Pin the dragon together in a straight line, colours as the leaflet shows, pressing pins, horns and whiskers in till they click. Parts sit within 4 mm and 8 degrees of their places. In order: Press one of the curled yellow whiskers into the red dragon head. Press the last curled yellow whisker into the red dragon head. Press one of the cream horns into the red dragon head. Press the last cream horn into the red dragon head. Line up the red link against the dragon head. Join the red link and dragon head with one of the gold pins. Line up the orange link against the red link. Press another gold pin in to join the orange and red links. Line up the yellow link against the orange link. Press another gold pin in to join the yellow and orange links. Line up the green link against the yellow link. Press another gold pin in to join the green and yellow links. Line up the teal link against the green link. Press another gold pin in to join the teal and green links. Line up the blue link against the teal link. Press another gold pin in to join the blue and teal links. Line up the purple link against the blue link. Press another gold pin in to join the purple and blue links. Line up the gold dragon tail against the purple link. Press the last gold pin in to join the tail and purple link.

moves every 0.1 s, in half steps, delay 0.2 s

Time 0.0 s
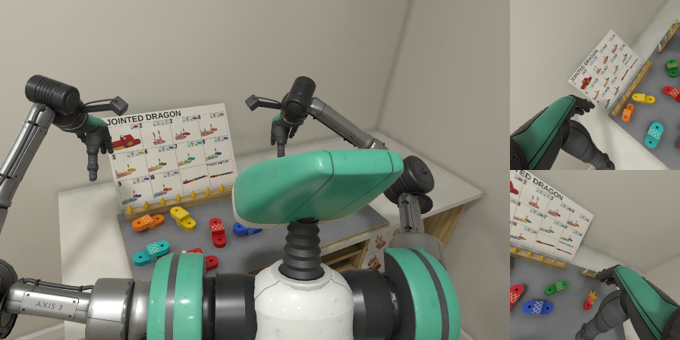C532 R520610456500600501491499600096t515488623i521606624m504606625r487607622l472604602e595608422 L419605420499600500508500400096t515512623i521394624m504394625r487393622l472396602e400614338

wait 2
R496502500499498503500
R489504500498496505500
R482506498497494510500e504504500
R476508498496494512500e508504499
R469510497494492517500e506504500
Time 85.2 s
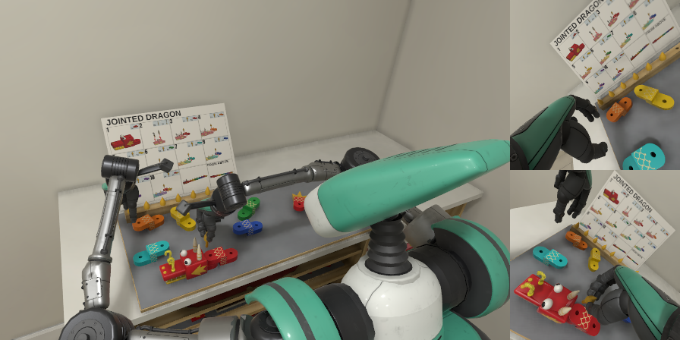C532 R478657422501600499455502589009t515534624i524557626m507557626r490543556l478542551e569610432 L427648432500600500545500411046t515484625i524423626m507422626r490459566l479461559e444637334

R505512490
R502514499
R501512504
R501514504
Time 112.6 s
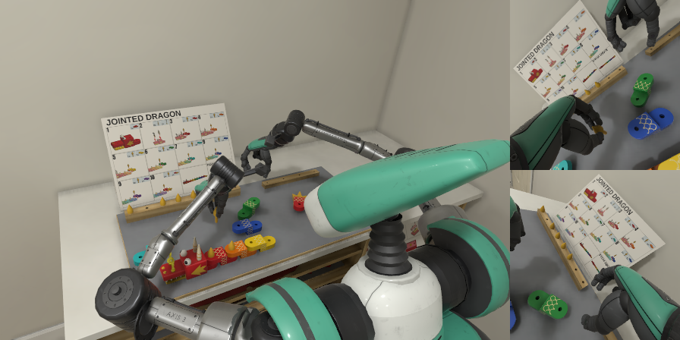C532 R509648490500600500417500556055t515512624i524582625m506582626r490540566l478539559e609618451 L485656444500600500545500411009t515466624i524442625m506441625r490458556l478458551e450640357

L566502478
L538502486
L515500494
hold
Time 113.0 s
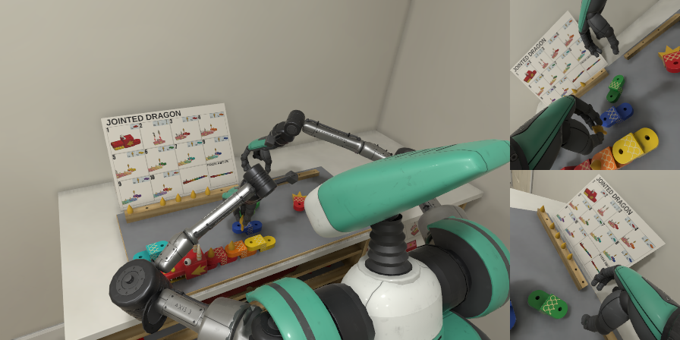C532 R509648490500600500417500556055t515512624i524582625m506582626r490540566l478539559e609618451 L502657438500600500545500411009t515466624i524442625m506441625r490458556l478458551e453641364

hold
hold
hold
hold
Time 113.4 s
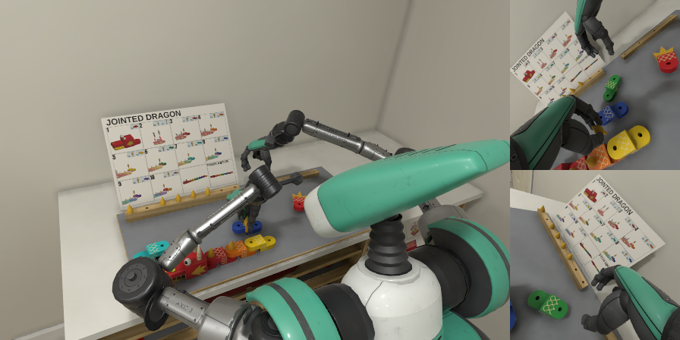C532 R509648490500600500417500556055t515512624i524582625m506582626r490540566l478539559e609618451 L504657437500600500545500411009t515466624i524442625m506441625r490458556l478458551e454642365

L506502487499500498500e495494493
L512502474501500497500e490486484
L515504467e486482480
L516506468503500497500e489488483
L511510479
L505512492
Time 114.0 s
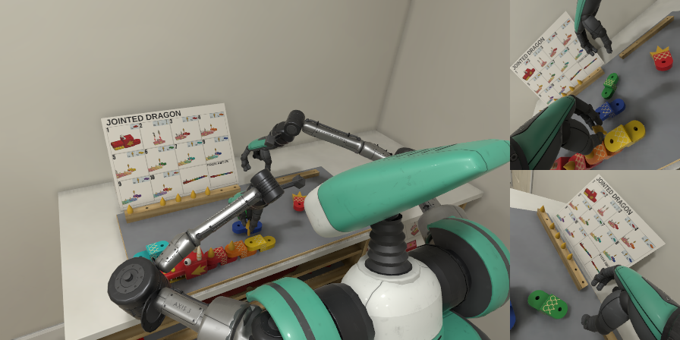C532 R509648490500600500417500556055t515512624i524582625m506582626r490540566l478539559e609618451 L506657433501600501545500411009t515466624i524442625m506441625r490458556l478458551e452639362

L499512498
L497512499
L497514499
L500516500
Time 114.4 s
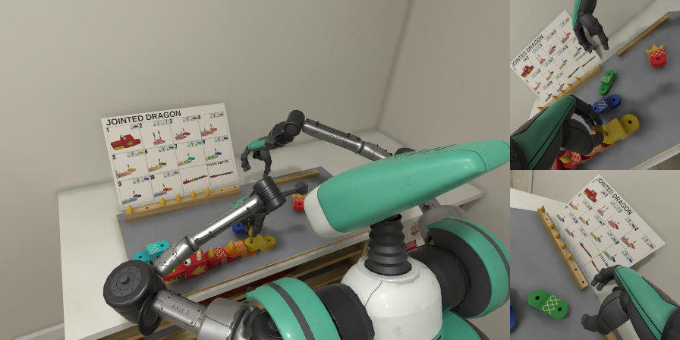C532 R509648490500600500417500556055t515512624i524582625m506582626r490540566l478539559e609618451 L507660430503600501545500411009t515466624i524442625m506441625r490458556l478458551e451640360

L500512500
hold
hold
hold
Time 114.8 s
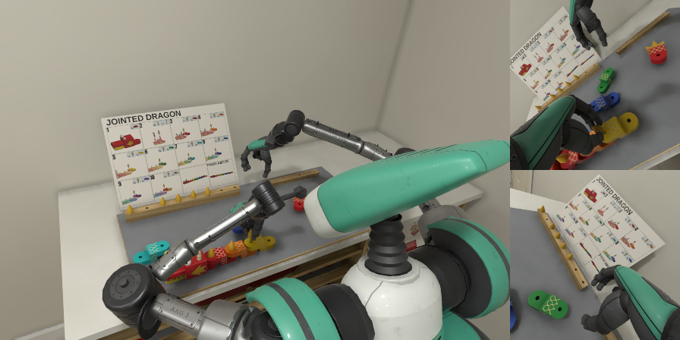C532 R509648490500600500417500556055t515512624i524582625m506582626r490540566l478539559e609618451 L507663430503600501545500411009t515466624i524442625m506442625r490458556l478458551e451641359

hold
hold
L498502501
hold
hold
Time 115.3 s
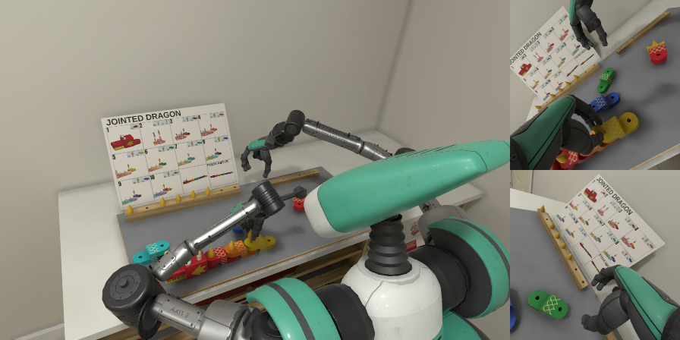C532 R509648490500600500417500556055t515512624i524582625m506582626r490540566l478539559e609618451 L507663430503600501545500411009t515466624i524442625m506442625r490458556l478458551e451641359

hold
L502502499t501482494i498511496m500509496r500499500
L502506499t501481493m500510496
L501514497
L501524497
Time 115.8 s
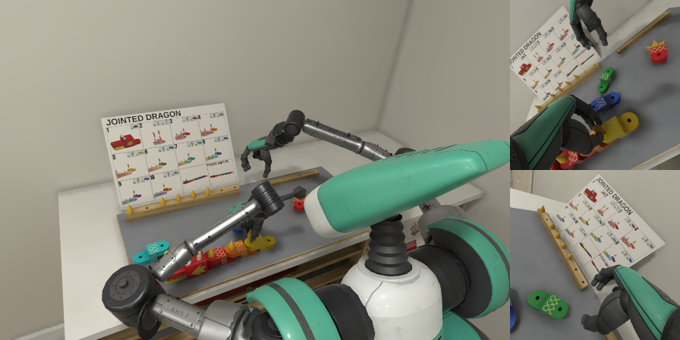C532 R509648490500600500417500556055t515512624i524582625m506582626r490540566l478539559e609618451 L507663430503600501545500411009t515466624i524442625m506442625r490458556l478458551e451641359

L502532499t502481493m499510495
L502534499
L499530498498500501500
hold
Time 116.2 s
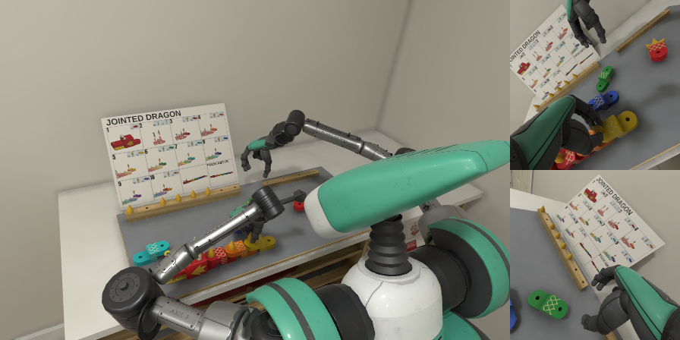C532 R509648490500600500417500556055t515512624i524582625m506582626r490540566l478539559e609618451 L507666430503600502545500411009t514466624i524443625m506442625r490457556l478458551e451643358

Lt503479493i498509497
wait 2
L498512501t501490497i499505498m500505498
L498508501t500501500i500500499m500501500
Li500499500m500499500
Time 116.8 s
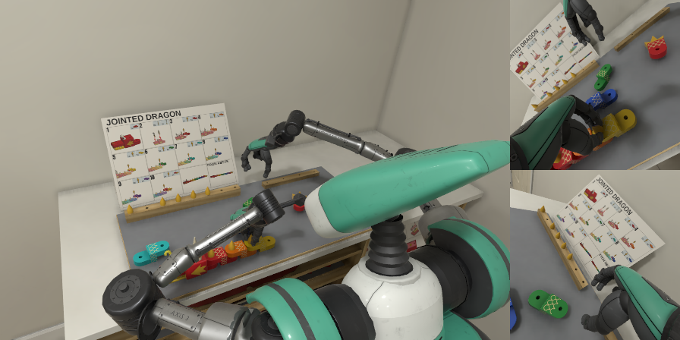C532 R510648490500600500417500556055t515512624i524582625m506582626r490540566l478539559e609618451 L507667430503600502545500411008t515466624i524443625m506442625r490457556l478458551e451644358

L499506498t500501500i500498500m500498500
Lt500502500i500498500m500497500
L499504498t500503500i500497500m500497500
L499498498t500510500i500489500m500490500r500501502l500501501
L497488499t500511501i500487501m500488501r500502506l501503503
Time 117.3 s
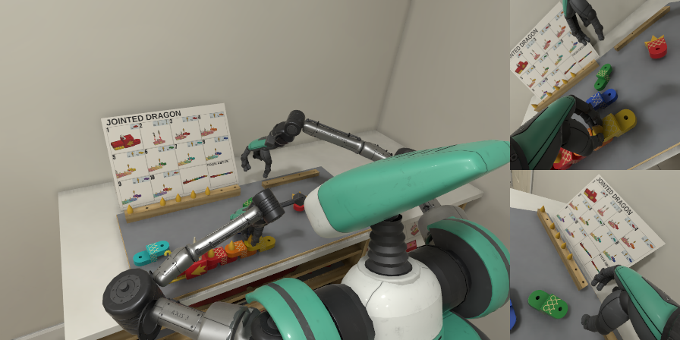C532 R509648490500600500417500556055t515512624i524582625m506582626r490540566l478539559e609618451 L507667430503600501545500411012t515468624i524441625m506440625r490457556l478458551e451644358

L492470503t500507500i499488500r500501505l501502505
L481460507t500501500i499497500m501497500r500501503l501501503
L448466515i500502500m501501500r500500502l500500502
L415480523r500500502l500500502e482484456
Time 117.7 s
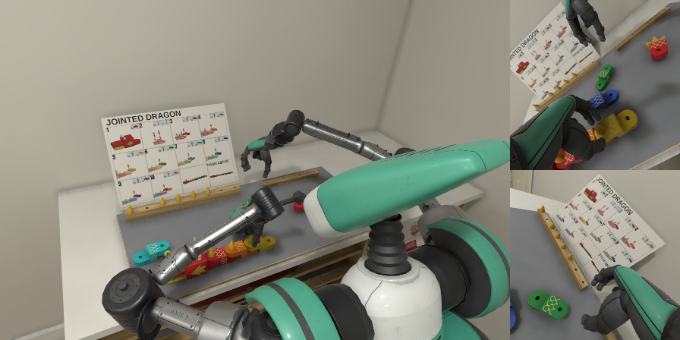C532 R509648490500600500417500556055t515512624i524582625m506582626r490540566l478539559e609618451 L506665430502600501545500411033t515477624i524429625m506429625r490459561l479461554e451643359

L398490529r500500502e479486448
R499502496 L394496531m500501500r500500502
R496516484 L394500531r500500502l501500502
R493534469 L394500531501500502500r500500502
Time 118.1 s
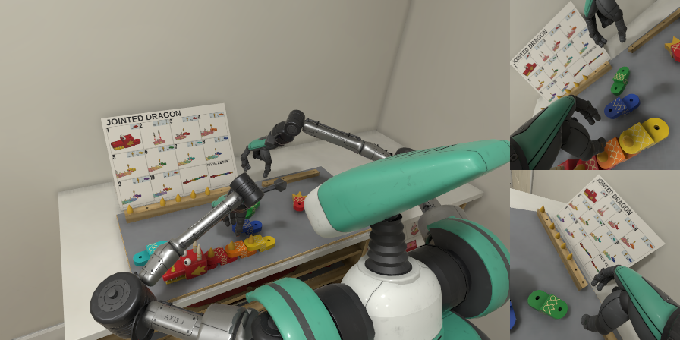C532 R509648490500600500417500556055t515512624i524582625m506582626r490540566l478539559e609618451 L492660435502600501545499411031t515476624i524431625m507430625r490459563l478461557e448639352

R488558449 L395498528
R483570438e510518503 L395500528r500501501l500500501
R485564442e507516502 L396500530501500502500
R489548453e503512501 L396500530
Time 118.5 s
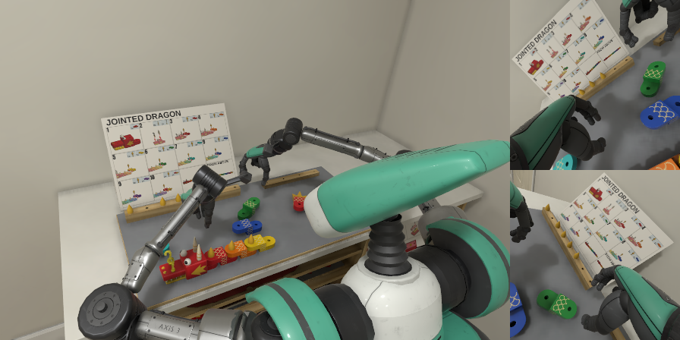C532 R508654484500600500417500556055t515512624i524582625m506582626r490540566l478539559e610620451 L471660441502600500545499411031t515476624i524431625m507431625r490459565l479461559e446639346

R495526474e500508500 L396500530
R498512490500498500500 L396500530
L396500530501498502500
L398500529
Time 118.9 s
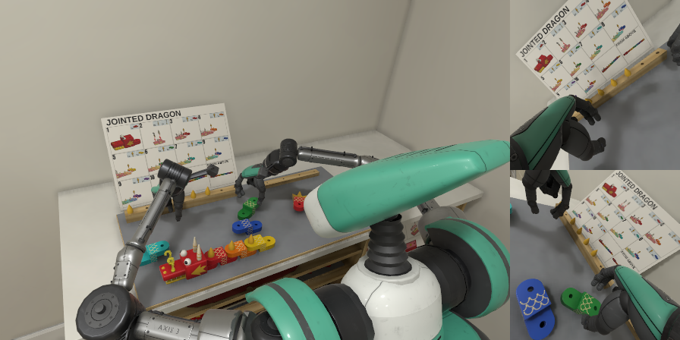C532 R505665475500600500417500556055t515512624i524582625m506582626r490540566l478539559e611623452 L450660448502600500545499411031t515476624i524431625m507431625r490460566l479461560e446638346

L396500530
R500498500 L400500530
L418502526501500504500
L439502520
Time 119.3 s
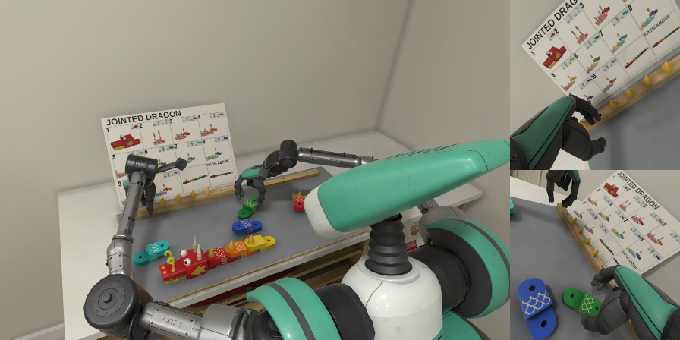C532 R505665475500600500417500556055t515512624i524582625m506582626r490540566l478539559e611623452 L428660454502600500545499411031t515476624i524431625m507431625r490460566l479461560e447637352

L466502512
L489500504501500502500
hold
L502498499
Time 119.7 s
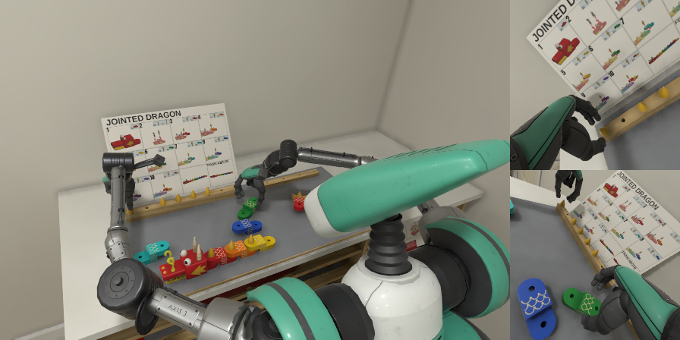C532 R505665475500600500417500556055t515512624i524582625m506582626r490540566l478539559e611623452 L415660458501600500545500411031t515476624i524431625m507431625r490460566l479461560e450636359

hold
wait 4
L503498501
hold
hold
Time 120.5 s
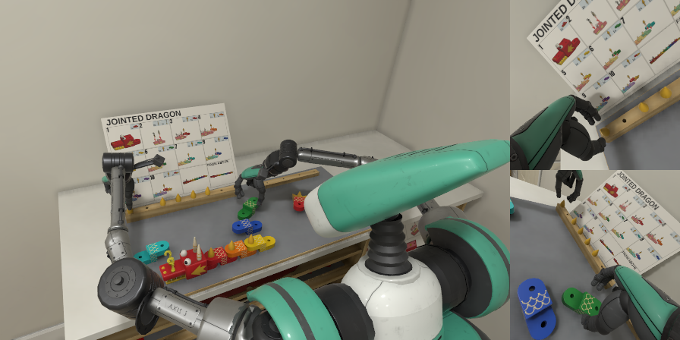C532 R505665475500600500417500556055t515512624i524582625m506582626r490540566l478539559e611623452 L415660458500600500545500411031t515476624i524431625m507431625r490460566l479461560e450636359

hold
R499512498500502500500t500505500i500495500m500494499
R499526496
R500536496i500495500
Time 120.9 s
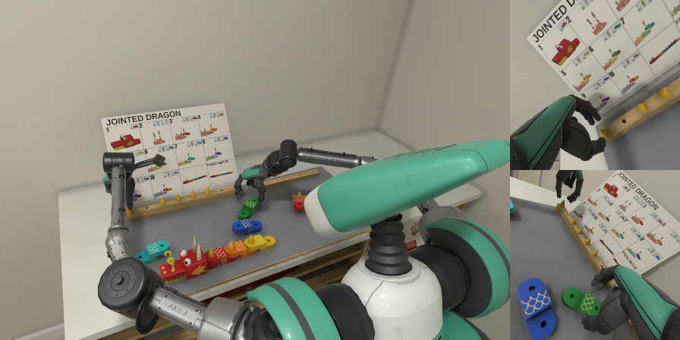C532 R505665475500600500417500556054t515512624i524582625m506581626r490540566l478539559e611623452 L415660459500600500545500411031t515476624i524431625m507431625r490460566l479461560e450636359

R501532497t500504500i500495500m500495500
R502520499t500504500m500496500
Rt500504500i500496500m500496500
Rt500504500i500496500m500496500
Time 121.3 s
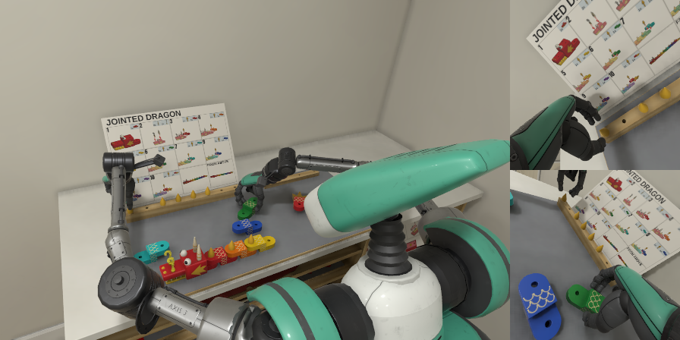C532 R505672475500600500417500556042t515518624i524575625m506574625r490540566l478539559e611626452 L415660459500600500545500411031t515476624i524431625m507431625r490460566l479461560e450636359

Rt500504500i500496500m500496500
Rt500499500i500496500m500501500
R500496500t500502500i499500500m500499500
R502486495500492500500t500508499i499498500m500497499r500500498l501500499
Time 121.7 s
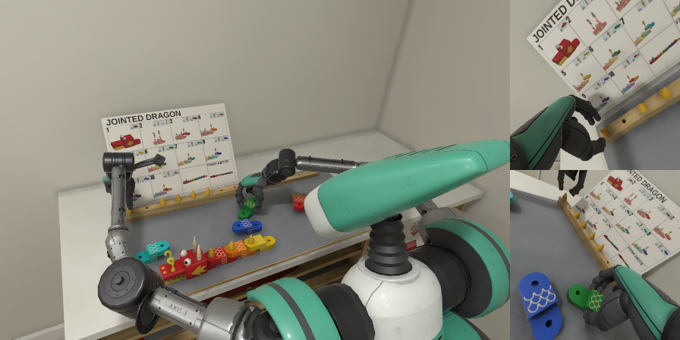C532 R505672475500600500417500556036t515520625i524571625m506571625r490540566l478539559e611626452 L415660459500600500545500411031t515476624i524431625m507431625r490460566l479461560e450636359

R507474489500484500500t501515497i499496499m500494498r500500497l501500497
R513464483501468502500t501515497i499494499m500493498
R518462474501454502500t501515497i499492499m500492498r500500497
R524468466500440500500r500500497l501501498e528500500
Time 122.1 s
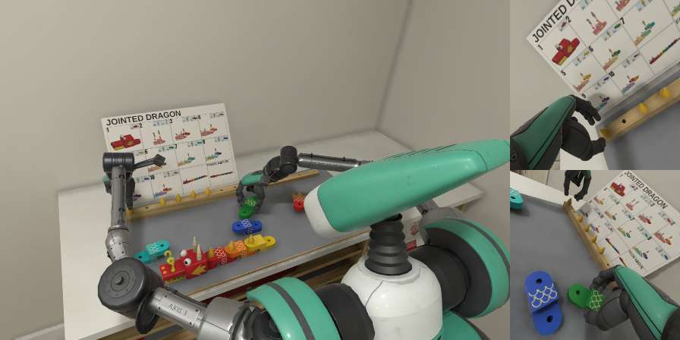C532 R506669473500600500413500550034t515522624i524571625m506571625r490540564l479539558e612626452 L415660459500600500545500411031t515476624i524431625m507431625r490460566l479461560e450636359

R528476460500430500500l501501498
R530486455502422499500i500493498r500500497l501501498
R532496454502420499500r500500497l500500498
R530500455500420500500
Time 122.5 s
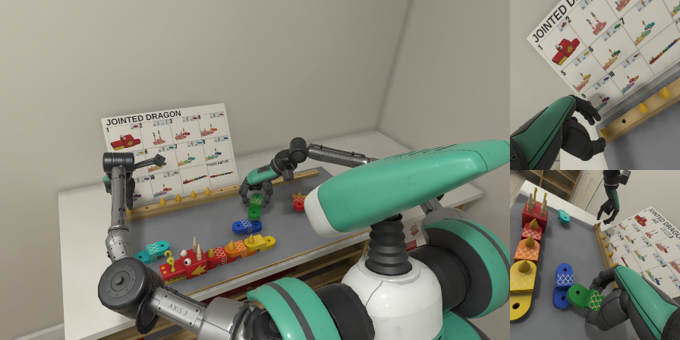C532 R511663466500600500400500508033t515522624i523571626m506570625r490540561l479540555e617626452 L415660459500600500545500411031t515476624i524431625m507431625r490460566l479461560e450636359

R530502455500420500500r500501497l500500498
R530502453500420500500e481514501
R529502451499418498500e474508499
R531502450499418498500r500501499l500501499e468506499
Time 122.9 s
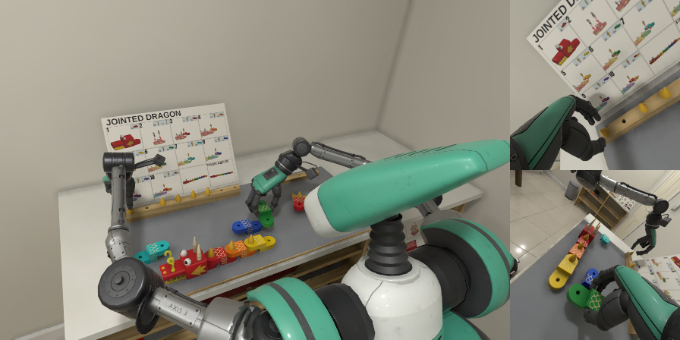C532 R517663457499600501411500454033t515522625i524571625m506570625r490540558l479540553e617631452 L415660459500600500545500411031t515476624i524431625m507431625r490460566l479461560e450636359

R531502450499418498500
R530500453499420498500
R530500453499420498500r500501499l500501499
R529502451502418499500e460500496
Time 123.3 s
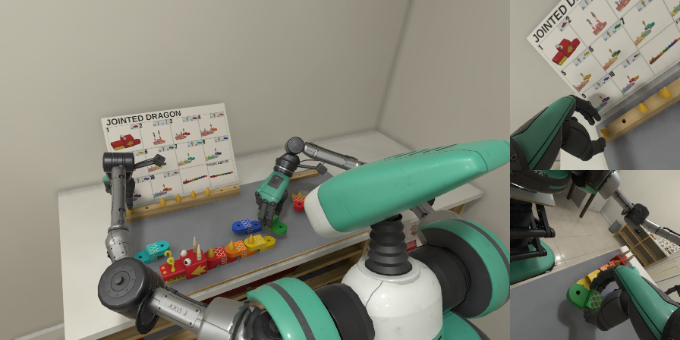C532 R523663447499600500450500413033t515522625i524571625m506570625r490541557l478541551e612633452 L415660458500600500545500411031t515476624i524431625m507431625r490460566l479461560e450636359

R531502450502418499500e462496495
R531500450501418497500e464488494
R530502453501422497500e469468497
R525502459501434497500e477458496 Le497494499
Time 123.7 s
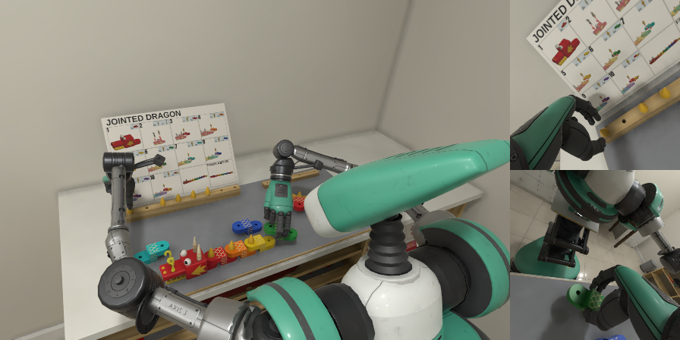C532 R528663438499600500504500400033t515522625i524571625m506570625r490542556l478542551e605633451 L415660459500600500545500411031t515476624i524431625m507431625r490460566l479461560e450636359

R521500469499448498500e483462495
R513498483499470498500e492478496
hold
hold
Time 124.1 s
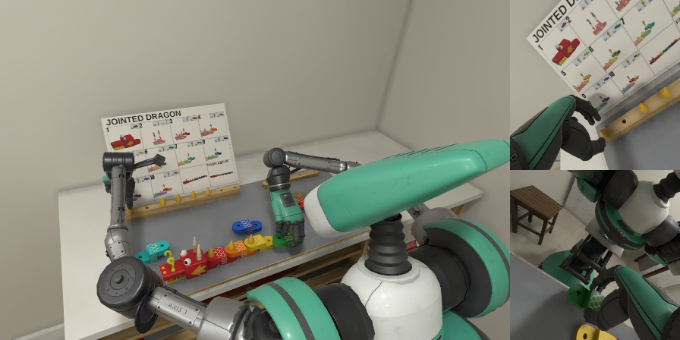C532 R533663430499600500545500411033t515522625i524571625m506570625r490542556l478542551e600627450 L415660459500600500545500411031t515476624i524431625m507431625r490460566l479461560e450635359

hold
hold
hold
R499500498
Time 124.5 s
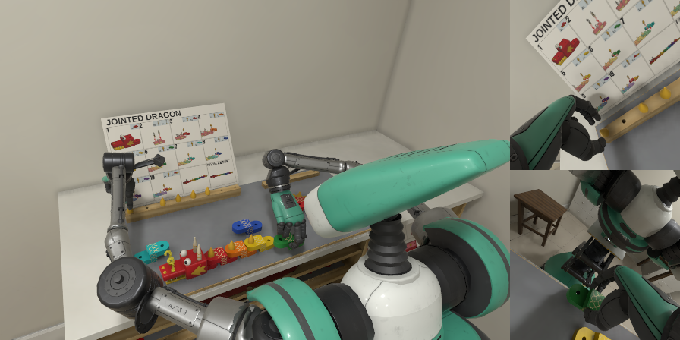C532 R533663430500600500546500411033t515522625i524571625m506570625r490542556l478542551e600626450 L415660459500600500545500411031t515476624i524431625m507431625r490460566l479461560e450635359

hold
hold
hold
R493508515t501516496m499492497r499501500e493490498 L499512498t500498500i500503500m500503500
R484516532498498501500t502517496i499492498m499491497e483486495 L499526498t500496500i500505500m500505500
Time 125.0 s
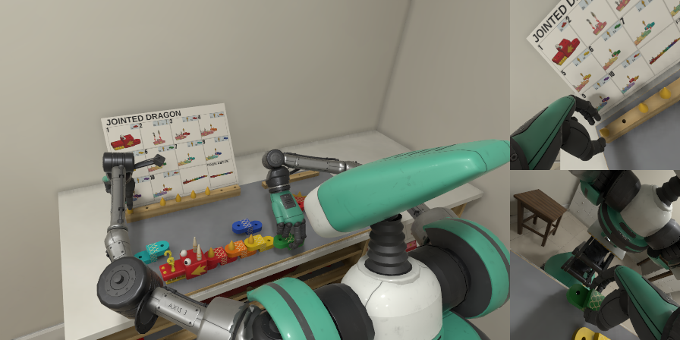C532 R533664430500600500546500411033t515522625i524571625m506570625r490542556l478542551e600626450 L415660459500600500545500411031t515476624i524431625m507431625r490460566l479461560e450635359

R475524543498496501500e474492493 L499534498t500496500
R474526546498496501500 L500530500t500496500i500505500m500505500
R478524540 L502520499t500496500i500505500m500505500
R484520532500498500500e474498493 Li500505500m500505500
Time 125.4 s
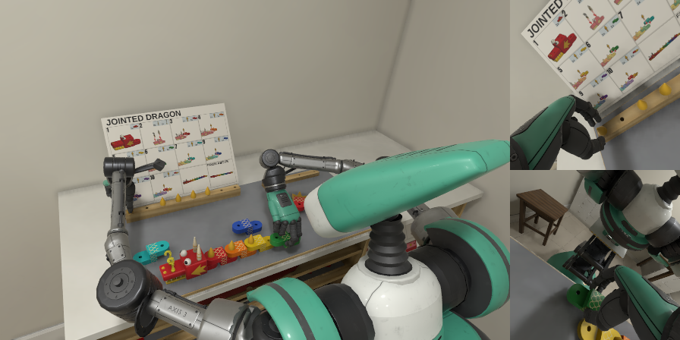C532 R530666435500600499547499412033t515522624i524571625m506570625r490543556l478542551e597624449 L415664458500600500545500411023t515473624i524435625m506435625r490460566l479461560e450637358

R489516517e485490495 Lt500496500i500505500m500505500
R495514504e495490498 Lt500496500i500505500m500505500
R499510498e500496500 Lt500496500i499500500m500505500
R500504500 Lt500498499i499503499m500502499
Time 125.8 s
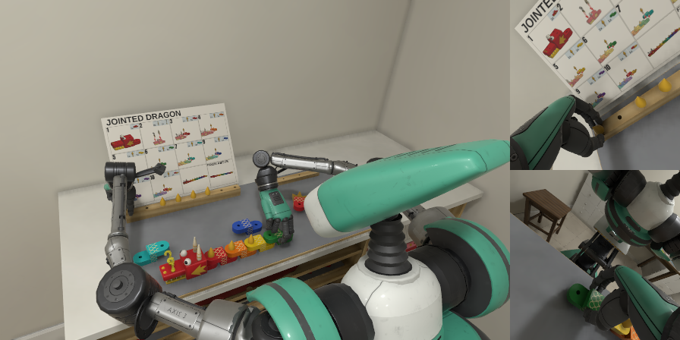C532 R527671442500600498549498413033t516522624i524571625m506570625r490543556l478542551e592624448 L415667458500600500545500411015t515469624i524439626m506440625r490460566l479461560e449638357

Rt500518496 Lt501492498i499505498m499504498r500500498l500500498
Lt501492497i499506498m499504497r500500497
L500500500t501489497i499508498m499506497l501500497
Lt501489497m500506497r500500497
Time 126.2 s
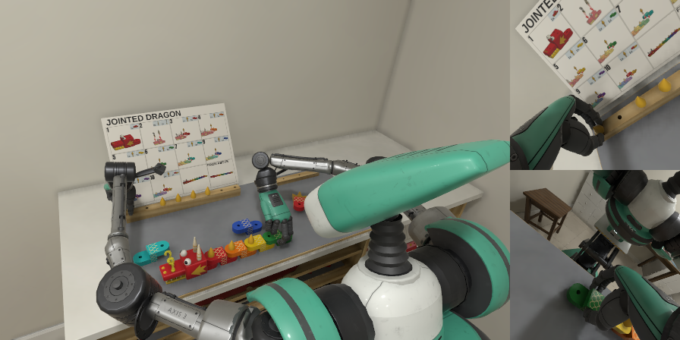C532 R526672442500600498549498413033t516522624i524570625m506570625r490543556l478542551e591624448 L415667458500600500545500411012t515468624i524440626m506442626r490460566l479461559e449638357

Lt501488497m500507498r500500497l501499498
Rt500509498i500496499m500496499 L500494500t501487496i498508497l501499498
R500502500t499500500i500499500m500499500 L500484500t501486495i498509497m500507497r500500497l500500498
R500500500t500499500i500501500m500501500 L502460499t501485495m500508496l500500498
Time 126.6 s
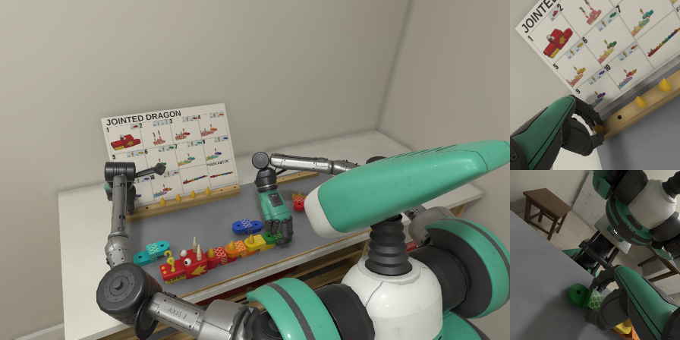C532 R526672442500600498549499413033t515522624i524571625m506570625r490543556l478542551e591624448 L415667458500600500545500411010t515467624i524442626m506443625r490460562l479461556e450638358

Rt500498500i500502500m500502500 L502434499
R502494499t500498500i500502500m500502500 L526428497t501484495i498510497r500499498l500499498
R502486499t500498500i500503500m500503500 L567448492
R503476503500506500500t500492500i500508500m500508500r500500503l500498503 L600476487
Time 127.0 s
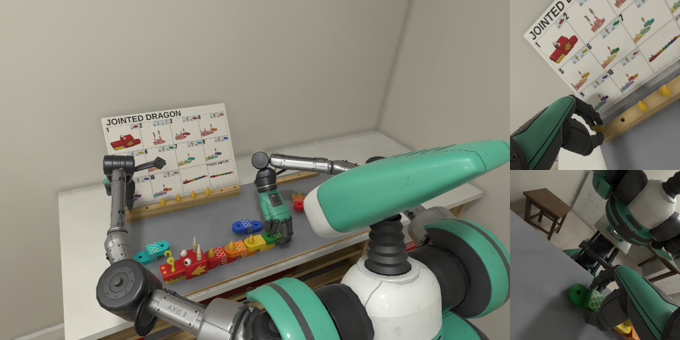C532 R526672442500600498549498413037t515520625i524572625m506572625r490543556l478542551e591624448 L415660458500600500545500411009t515467624i524442626m506443625r490460559l479460554e450635359

R504466511500514500500m500508500r500499504l500499503 L614494486r500499498l500499499e489506470
R510466528500534500500r501497505l501498506 L618502484
R519472546500558500500t500498500r500498506l501500504e552488513 L622504485
R526480559500576500500r500500504l500500503e570492517 L622506485r500499499l500499499
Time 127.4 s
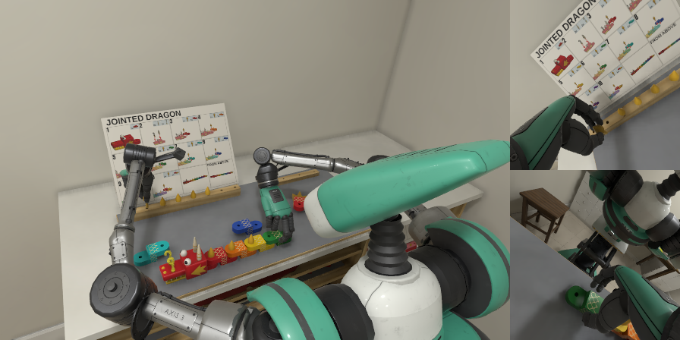C532 R527667443500600498545498411050t515514625i524579625m506579625r490542558l478541553e592622448 L432653456499600501545501411009t515467624i525442626m507443625r490459558l478459552e448635354

R526482565500582500500r500501503l500500502e578492514 L620504485
R525484563498584501500r500500502e579496511 L620506485497500497500
R524482566500584500500e579492505 L620504485
R526480565500582500500l500500501e577492501 L622504485
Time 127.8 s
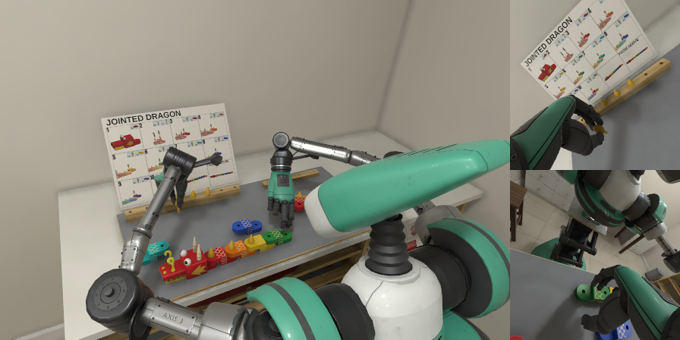C532 R531663453499600499499499400054t515512625i524581625m506581625r490541564l478540557e605620451 L456654452499600501545501411009t515466624i525442626m507443625r490458556l478458551e447636352

R525482563500582500500r500500501e576492498 L622504483
R525484563500582500500e574494494 L622506485
R526482565500582500500l501499501e572488488 L620502485
R525482563500582500500 L620502485
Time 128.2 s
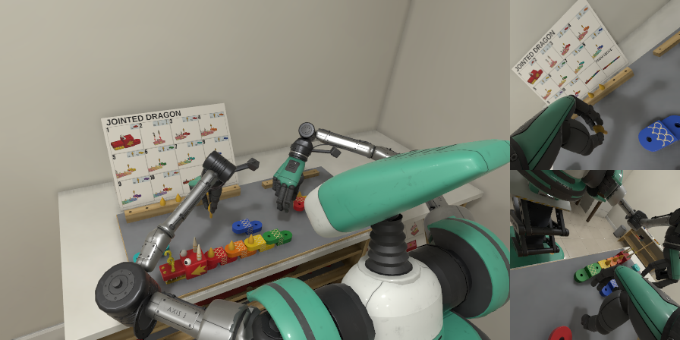C532 R536660466499600499444499417054t515512625i524581625m506581625r490540565l478540558e620619451 L480656449500600500546499411009t515466624i525442626m507443625r490458556l478458551e450637358

R525482561500582500500 L620504484
R525482563500582500500 L608504486
R525484563500582500500e545478483 L589502488e533492548
R524482564500582500500e536474482 L559502493e520482531
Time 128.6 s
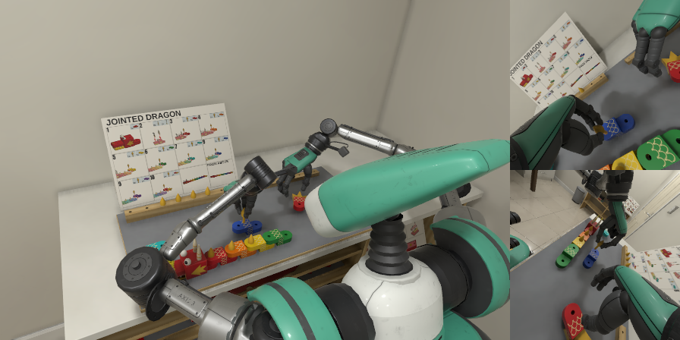C532 R541656479499600500408499461054t515512625i524581625m506581625r490540566l479539559e633617449 L504656446500600500546500411009t515466624i525442626m507443625r490458556l478458551e456637369

R523482562500582500500e529470485
R523482562500582500500 L506500498
R523484562499582498500
R523484562499582498500
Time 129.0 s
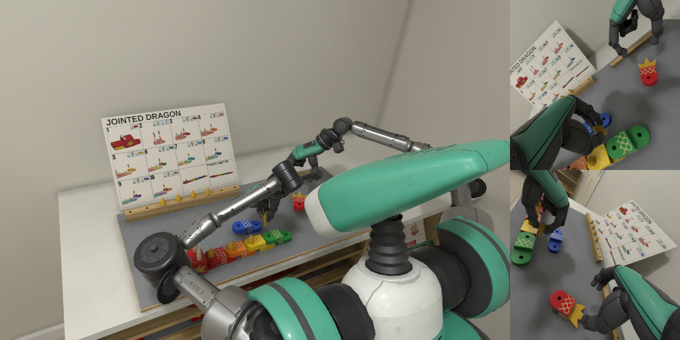C532 R546653493499600500402499518054t515512625i524581625m506581625r490540566l479539559e641612445 L517657444500600499546499411009t515466624i525442626m507443625r490458556l478458551e461635376

R523484562499582498500e485462493
R521484556500574500500
R517486547499560498500
R512494532501540497500
